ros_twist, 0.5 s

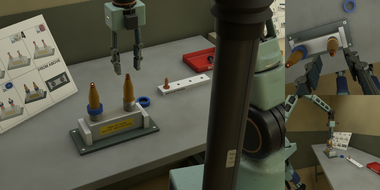R 489 182 232, -1 0 -100, 22 -98 0, 48. Base. Camera -476 335 775, 82 -17 -55, -21 -98 -2

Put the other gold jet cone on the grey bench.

twist: {linear: {x: 0.000, y: -0.001, z: -0.115}, angular: {x: 0.00, y: 0.00, z: 0.00}}
gripper: {position: 0.048}
cmd_vel: {linear: {x: 0.000, y: 0.000}, angular: {z: 0.000}}
